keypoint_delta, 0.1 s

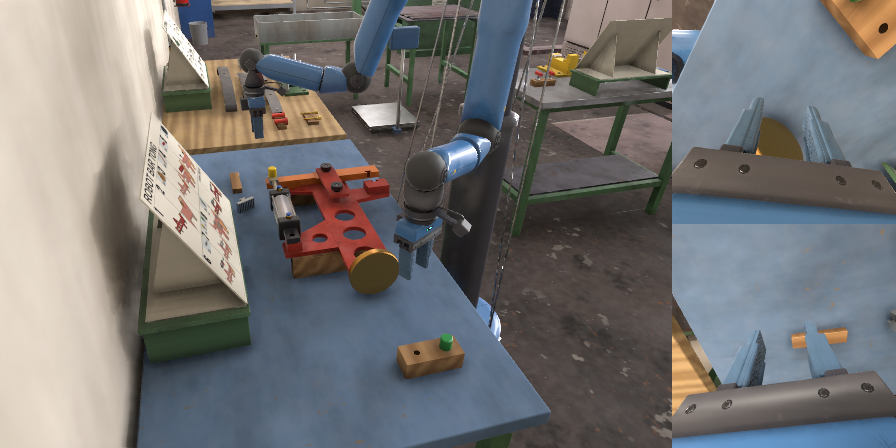R -252 613 1528, 0 100 0, 29 0 -96, 46. L 166 634 834, -1 100 1, -71 0 -70, 46. Base. Camera 765, 0 54 84, 100 0 0

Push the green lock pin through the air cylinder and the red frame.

R500500500 L521509443501500497501501497 B500500500
